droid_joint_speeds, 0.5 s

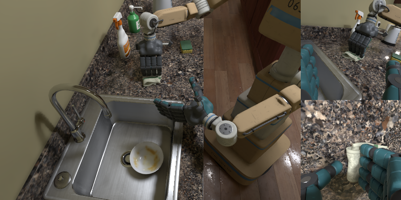R joints 19 42 80 -132 93 126, 524 -464 903, 12 13 -98, 58 80 18, 38, tips 0 -33 180, 43 30 183, 14 30 183, -14 30 183, -43 30 183. L joints 45 -5 33 89 -74 -1, 591 -167 991, 0 -99 -11, -97 -2 23, 156, tips 0 97 180, 43 -93 183, 14 -93 183, -14 -93 183, -43 -93 183. Torso joints 630. Camera 974 258 1650, -32 -56 -77, -81 58 -8

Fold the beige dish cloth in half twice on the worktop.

[0.05, -0.04, -0.02, -0.06, 0.04, 0.00, 0.84, 0.000, 0.009, 0.003, 0.000, -0.012, 0.001, 0.000, -0.012, 0.001, 0.000, -0.012, 0.001, 0.000, -0.012, 0.001, 0.00, 0.00, -0.01, 0.00, 0.00, 0.00, 0.00, 0.000, 0.000, 0.000, 0.000, 0.000, 0.000, 0.000, 0.000, 0.000, 0.000, 0.000, 0.000, 0.000, 0.000, 0.000, 0.000]
